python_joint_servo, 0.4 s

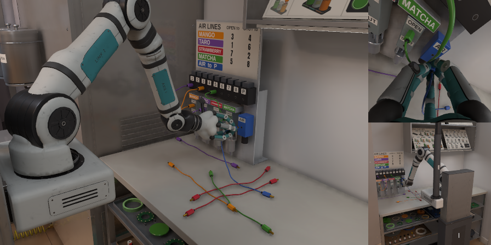R joints -22 46 110 37 -51 90, 746 153 168, 94 -13 -31, -21 -94 -26, 10, tips 0 -8 147, 16 -4 150, 9 15 151, -6 11 148, -9 -1 148. Torso joints 764. Base. Camera -85 -710 594, 55 77 -32, 81 -58 0
arm.servo_j([-0.387, 0.799, 1.913, 0.651, -0.897, 1.577])
arm.gripper.move(0.010)
arm.move_thumb(0.000, -0.008, 0.147)
arm.move_index(0.016, -0.004, 0.150)
arm.move_middle(0.009, 0.015, 0.151)
arm.move_ring(-0.006, 0.011, 0.148)
arm.move_little(-0.009, -0.001, 0.148)
torso.move(0.764)
base.move(0.000, 0.000, 0.000)

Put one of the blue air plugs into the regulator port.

arm.servo_j([-0.392, 0.831, 1.873, 0.665, -0.923, 1.579])
arm.gripper.move(0.000)
arm.move_thumb(0.000, 0.006, 0.138)
arm.move_index(0.011, -0.002, 0.148)
arm.move_middle(0.005, 0.007, 0.147)
arm.move_ring(0.000, -0.001, 0.142)
arm.move_little(0.001, -0.003, 0.143)
